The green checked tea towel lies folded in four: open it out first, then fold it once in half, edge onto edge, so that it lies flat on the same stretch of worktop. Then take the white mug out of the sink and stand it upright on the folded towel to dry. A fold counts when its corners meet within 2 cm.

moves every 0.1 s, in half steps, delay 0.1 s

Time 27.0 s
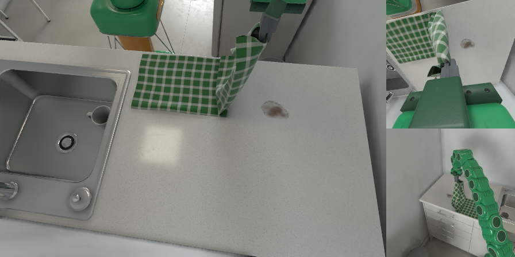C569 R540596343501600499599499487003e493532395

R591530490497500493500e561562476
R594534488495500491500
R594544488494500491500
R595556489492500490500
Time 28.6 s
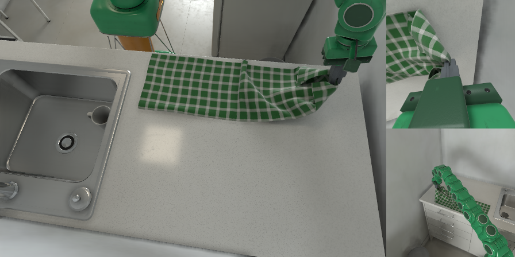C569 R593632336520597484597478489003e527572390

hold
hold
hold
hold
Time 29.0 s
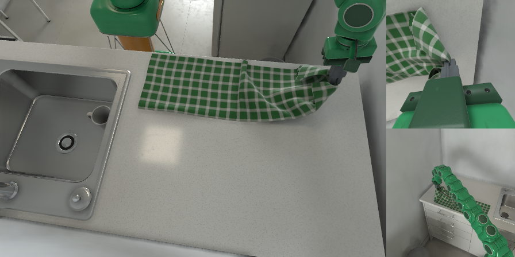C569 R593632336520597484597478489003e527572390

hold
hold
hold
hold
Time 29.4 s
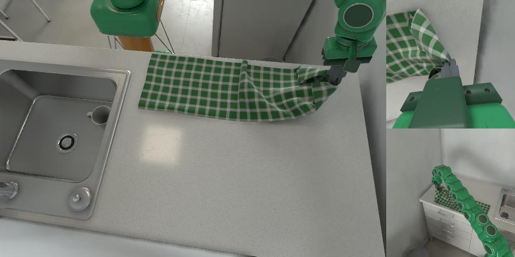C569 R593632336520597484597478489003e527572390

hold
hold
hold
hold
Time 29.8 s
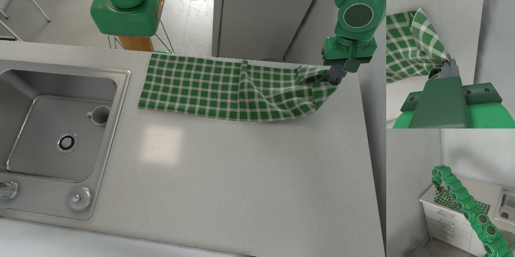C569 R593632336520597484597478489003e527572390

hold
hold
hold
R508516499498500498500
R520534500499500496500
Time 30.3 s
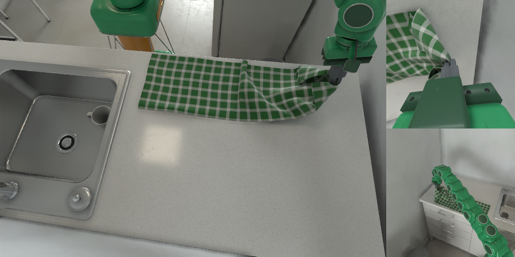C569 R593632336520597484597478489003e527572390

R531552499497500495500
R537564498495500493500
R535568498497500493500
R531562497497500493500
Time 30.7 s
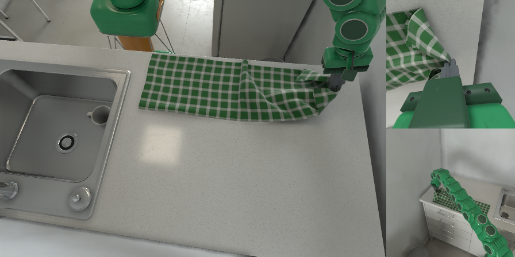C569 R599643336523596482596475489003e530578390

R525554498497500495500
R520542500
R510524502498500498500
hold
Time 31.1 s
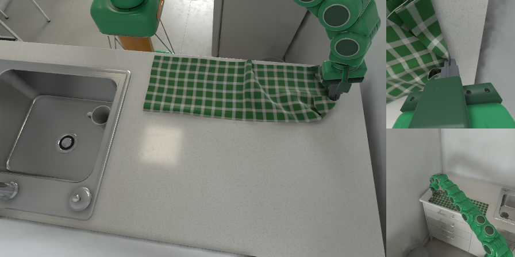C569 R605655335525595481596473490003e534586389

R500498500
hold
hold
hold
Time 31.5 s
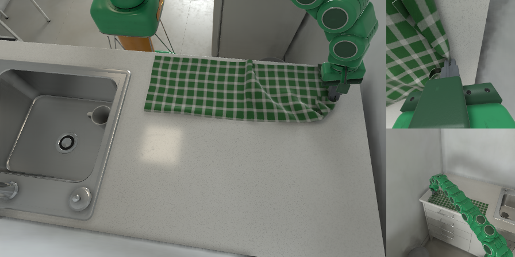C569 R605656335526595480595472490003e534585390

hold
R500500500500500500513
hold
hold
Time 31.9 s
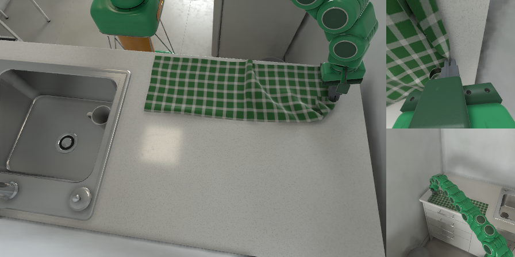C569 R605656335526595480595472490005e534586390

hold
hold
hold
hold
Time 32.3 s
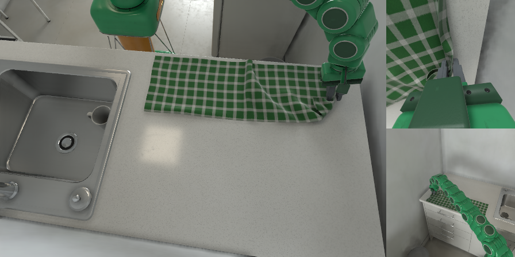C569 R605656335526595480595472490016e534586390

hold
R500500490498500498500
R499498471495500495500
R498498455493502493500
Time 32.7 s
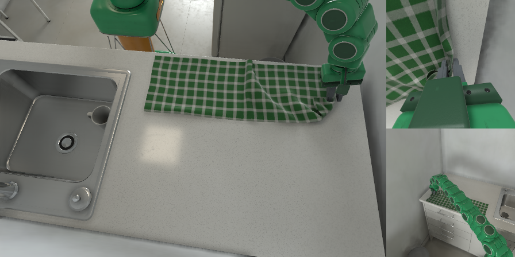C569 R605656334527594479595471490016e533586389

R501498449492504490500
R503496448490506486500
R507494446491508484500
R510490445491512482500
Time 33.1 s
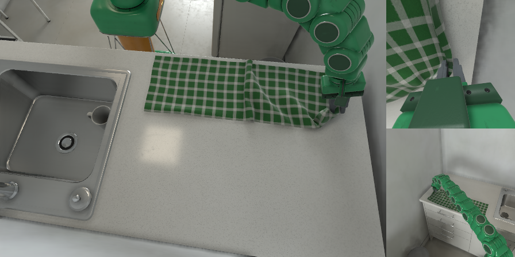C569 R606655323533590473592462489016e531589385

R508482445491516480500
R500460455495518481500
R484430477500520488500
R476420496505516495500
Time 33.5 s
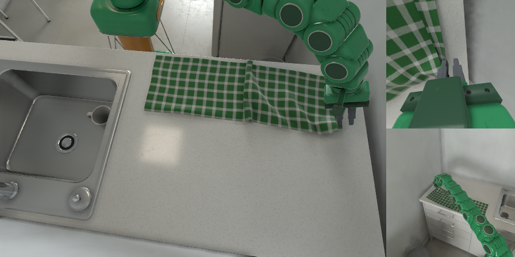C569 R606649312541584465585451480016e529590382

R479432502505512497500
R487460502504508499500
R494484501
R498498500
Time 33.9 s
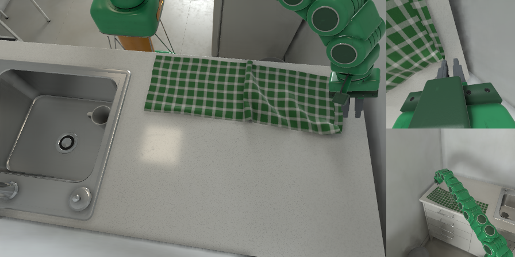C569 R603637313540585464582450471016e526581383

hold
hold
R478498508506506503503
R452498518511512506507
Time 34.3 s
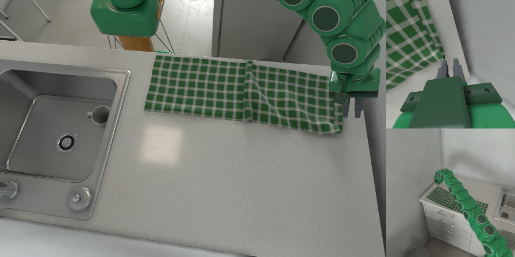C569 R602637313539585465582450471016e526581383

R428496526516516511500
R411492533522522514505
R402496537523526516500
R398490537525526517505
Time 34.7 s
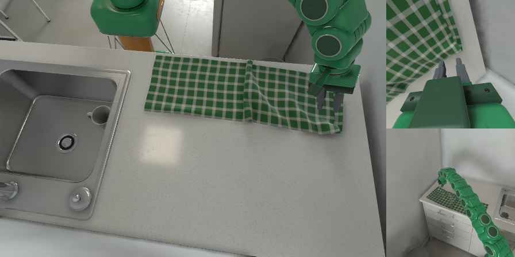C569 R586637319528592471579461453028e520569386

R394496536525526517500
R394492536524528514505
R391498540524530514500
R390498537522532514505
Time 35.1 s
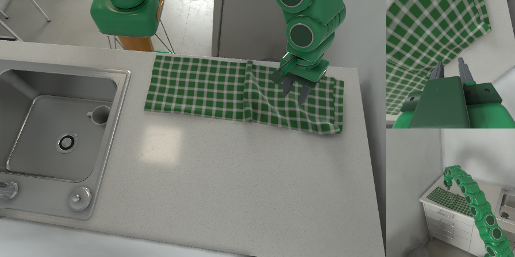C569 R563636327514598483571478433038e509557387

R390498537520532512500
R390500535519532509505
R390502535515532509500
R390504533513534506506
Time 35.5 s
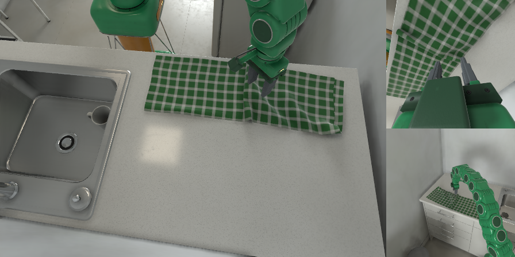C569 R539636335505600493553492416048e495547388

R392504536511536504500
R390506533508536503505
R391504531506536503500
R391506531504536503505
